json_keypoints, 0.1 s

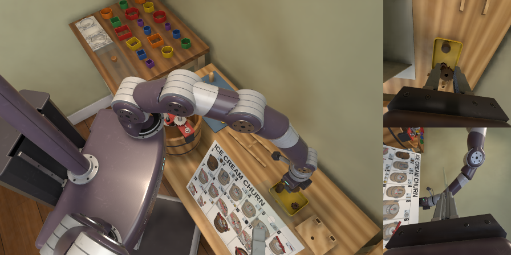R 441 -71 394, -5 100 0, 0 0 100, 3. L 579 169 129, 9 0 -100, 68 73 6, 32. Base. Camera 354 -193 1078, -17 49 -86, 97 22 -8
{"right": {"points": [446.4, -190.9, 394.5, 440.6, -71.1, 382.9, 440.7, -71.0, 406.0]}, "left": {"points": [567.9, 169.6, 248.2, 596.4, 188.5, 130.2, 560.9, 150.2, 127.1]}, "base": [0.0, 0.0, 0.000]}

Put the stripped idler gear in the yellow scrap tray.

{"right": {"points": [446.5, -191.1, 394.6, 440.7, -71.3, 384.5, 440.7, -71.2, 404.6]}, "left": {"points": [569.5, 167.4, 227.2, 587.2, 174.5, 108.3, 573.3, 159.6, 107.1]}}
